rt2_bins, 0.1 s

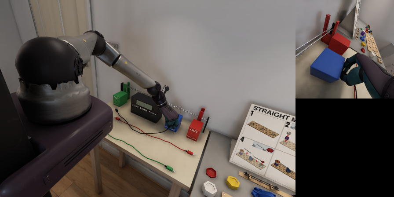R 540 -188 54, 10 -2 -99, -16 -99 0, 10, tips 15 35 124, 24 60 126, 6 60 125, -10 43 56, -22 42 51. Base. Camera -133 -303 582, 81 32 -49, 42 -90 10

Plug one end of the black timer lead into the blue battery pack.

0 124 129 136 128 128 128 194 128 123 128 128 133 128 128 133 128 128 128 129 128 127 129 128 128 128
